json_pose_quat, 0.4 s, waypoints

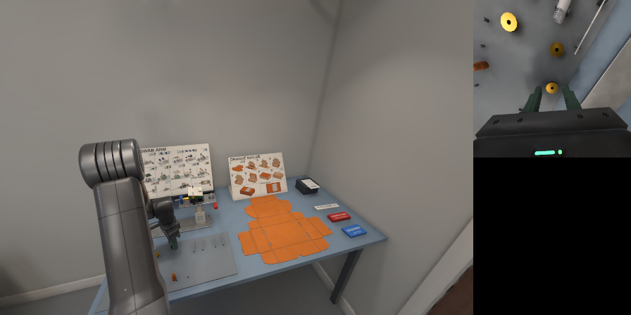R 503 -152 30, -1 0 -100, 99 10 -1, 42. Camera -96 -59 707, 71 -58 -40, -63 -78 0
{"arm": {"position": [0.503, -0.152, 0.030], "rotation": [0.002, -0.670, -0.742, 0.002], "gripper": 0.042}}

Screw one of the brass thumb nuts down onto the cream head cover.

{"arm": {"position": [0.503, -0.153, 0.016], "rotation": [0.001, -0.670, -0.742, 0.002]}}
